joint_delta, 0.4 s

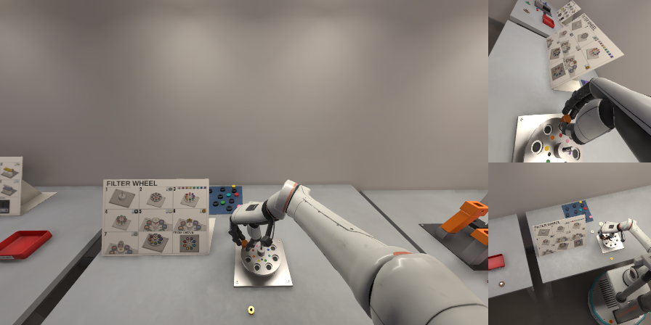R joints -3 -22 134 24 56 -88, 427 140 90, 2 0 -100, 58 81 2, 16, tips 22 48 176, 34 85 178, 9 85 178, -14 61 80, -31 59 73. Torso joints 384. Base. Camera 31 154 629, 88 -2 -47, -3 -100 0

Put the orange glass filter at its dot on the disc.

R537468535484591376485t501511497i499494498m500495498r500500500l501500500 B500500500
